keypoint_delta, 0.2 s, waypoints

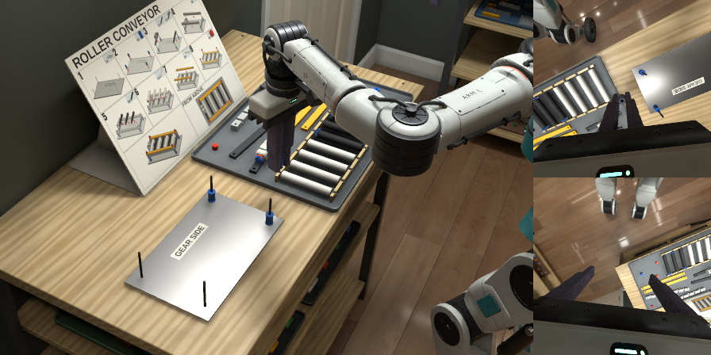R 446 629 1385, 0 100 0, -86 0 -51, 128. L 59 814 1015, 0 100 1, -70 1 -71, 15. Base. Camera 1732, 3 64 76, 100 -4 0

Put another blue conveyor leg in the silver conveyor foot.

R500500500500500500500500500 L473500444509500508488500488 B500500500
